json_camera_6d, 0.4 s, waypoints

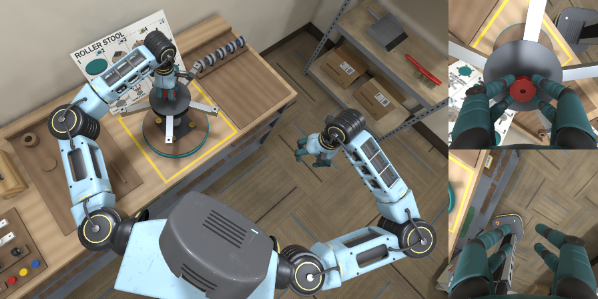R 271 23 804, -8 35 93, 95 31 -4, 36, tips 19 -26 131, 19 26 131, -19 26 131, -19 -26 131. L -196 -202 893, -9 35 93, -11 93 -36, 23, tips 19 19 130, 19 -20 130, -19 -22 131, -19 20 130. Base. Camera 1861, 9 -35 -93
{"right": {"position": [0.271, 0.023, 0.804], "rotation": [0.305, -0.881, 0.361, 0.949, 0.313, -0.037], "gripper": 0.036, "thumb": [0.019, -0.026, 0.131], "index": [0.019, 0.026, 0.131], "middle": [-0.019, 0.026, 0.131], "ring": [-0.019, -0.026, 0.131]}, "left": {"position": [-0.196, -0.202, 0.893], "rotation": [0.990, 0.135, 0.048, -0.109, 0.928, -0.357], "gripper": 0.023, "thumb": [0.019, 0.019, 0.130], "index": [0.019, -0.020, 0.130], "middle": [-0.019, -0.022, 0.131], "ring": [-0.019, 0.020, 0.130]}, "base": [0.000, 0.000, 0.000]}

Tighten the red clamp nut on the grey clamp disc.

{"right": {"position": [0.271, 0.024, 0.804], "rotation": [0.305, -0.881, 0.360, 0.949, 0.313, -0.037], "gripper": 0.036, "thumb": [0.019, -0.026, 0.131], "index": [0.019, 0.027, 0.131], "middle": [-0.019, 0.026, 0.131], "ring": [-0.019, -0.026, 0.131]}, "left": {"position": [-0.195, -0.200, 0.892], "rotation": [0.597, -0.730, 0.332, 0.796, 0.589, -0.137], "gripper": 0.043, "thumb": [0.019, 0.029, 0.131], "index": [0.019, -0.032, 0.131], "middle": [-0.019, -0.031, 0.131], "ring": [-0.019, 0.031, 0.131]}, "base": [0.000, 0.000, 0.000]}
